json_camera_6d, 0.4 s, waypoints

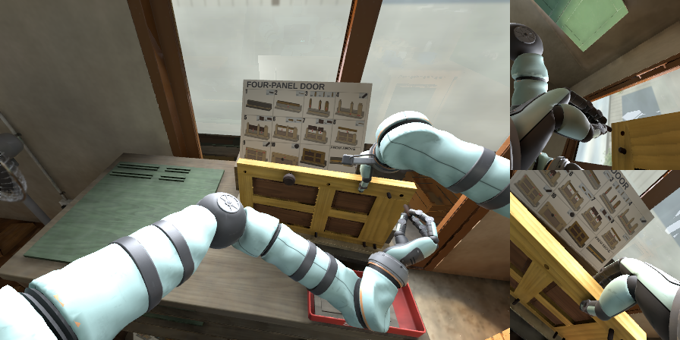R 255 32 539, 2 79 62, 25 -60 76, 16, tips 12 23 104, 19 51 105, 5 52 105. L 320 99 465, 27 -63 73, -79 28 54, 0, tips 13 -33 104, 20 -43 105, 5 -47 105. Base. Head 14 36. Camera 1461, -2 -78 -62
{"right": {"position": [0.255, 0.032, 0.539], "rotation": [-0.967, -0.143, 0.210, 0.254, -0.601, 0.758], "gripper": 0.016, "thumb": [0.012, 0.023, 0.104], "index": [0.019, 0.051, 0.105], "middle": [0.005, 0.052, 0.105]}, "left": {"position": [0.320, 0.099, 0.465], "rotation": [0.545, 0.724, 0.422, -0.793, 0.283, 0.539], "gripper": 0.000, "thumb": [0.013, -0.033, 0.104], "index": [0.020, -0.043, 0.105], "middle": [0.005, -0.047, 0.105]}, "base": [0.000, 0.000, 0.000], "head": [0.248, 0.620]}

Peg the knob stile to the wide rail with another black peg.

{"right": {"position": [0.254, 0.032, 0.540], "rotation": [-0.967, -0.143, 0.211, 0.254, -0.600, 0.758], "gripper": 0.001, "thumb": [0.016, 0.045, 0.096], "index": [0.018, 0.039, 0.101], "middle": [0.004, 0.042, 0.101]}, "left": {"position": [0.326, 0.087, 0.481], "rotation": [0.534, 0.738, 0.411, -0.787, 0.258, 0.560], "gripper": 0.000, "thumb": [0.012, -0.036, 0.103], "index": [0.020, -0.042, 0.106], "middle": [0.005, -0.045, 0.104]}, "base": [0.000, 0.000, 0.000], "head": [0.248, 0.621]}
